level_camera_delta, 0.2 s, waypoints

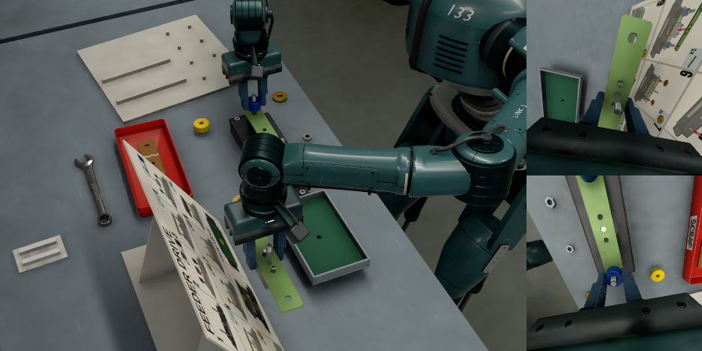R -40 1032 1301, 1 100 0, -93 1 -37, 27. L -16 971 830, 0 100 1, -93 0 -38, 36. Base. Camera 1128, -1 69 72, 100 2 0

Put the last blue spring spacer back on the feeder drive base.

R500514500500500500474 L500498500500500500490 B500500500
